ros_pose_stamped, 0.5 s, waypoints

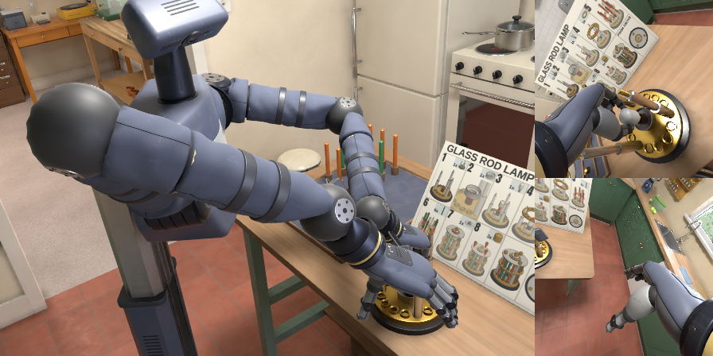R 414 -372 340, 0 0 -100, 100 0 0, 96, tips 15 -12 123, 21 106 124, 4 106 125, -13 107 122, -28 104 102. L 507 -20 114, -5 14 -99, -94 -35 0, 15, tips 16 -26 124, 15 -67 125, 7 -45 63, -10 -42 56, -22 -41 51. Base. Camera 287 -917 892, -8 87 -49, 99 3 -11
right_pose: {position: {x: 0.4136, y: -0.3722, z: 0.3398}, orientation: {x: -0.707, y: -0.707, z: 0.000, w: 0.001}}
right_gripper: {position: 0.0960}
right_thumb: {thumb_x: 0.0149, thumb_y: -0.0119, thumb_z: 0.1231}
right_index: {index_x: 0.0211, index_y: 0.1056, index_z: 0.1242}
right_middle: {middle_x: 0.0039, middle_y: 0.1062, middle_z: 0.1253}
right_ring: {ring_x: -0.0126, ring_y: 0.1067, ring_z: 0.1216}
right_little: {little_x: -0.0282, little_y: 0.1044, little_z: 0.1022}
left_pose: {position: {x: 0.5067, y: -0.0198, z: 0.1140}, orientation: {x: -0.820, y: 0.568, z: 0.059, w: 0.042}}
left_gripper: {position: 0.0149}
left_thumb: {thumb_x: 0.0156, thumb_y: -0.0260, thumb_z: 0.1245}
left_index: {index_x: 0.0152, index_y: -0.0666, index_z: 0.1255}
left_middle: {middle_x: 0.0069, middle_y: -0.0451, middle_z: 0.0631}
left_ring: {ring_x: -0.0105, ring_y: -0.0421, ring_z: 0.0561}
left_little: {little_x: -0.0218, little_y: -0.0415, little_z: 0.0509}
base: {forward: 0.0000, left: 0.0000, turn_left: 0.000}

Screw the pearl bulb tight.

right_pose: {position: {x: 0.4136, y: -0.3722, z: 0.3401}, orientation: {x: -0.707, y: -0.707, z: 0.000, w: 0.000}}
left_pose: {position: {x: 0.5062, y: -0.0207, z: 0.1139}, orientation: {x: -0.719, y: 0.692, z: 0.052, w: 0.053}}
left_gripper: {position: 0.0001}
left_thumb: {thumb_x: 0.0147, thumb_y: -0.0381, thumb_z: 0.1214}
left_index: {index_x: 0.0166, index_y: -0.0544, index_z: 0.1224}
left_middle: {middle_x: 0.0069, middle_y: -0.0447, middle_z: 0.0631}
left_ring: {ring_x: -0.0104, ring_y: -0.0431, ring_z: 0.0561}
left_little: {little_x: -0.0211, little_y: -0.0411, little_z: 0.0512}
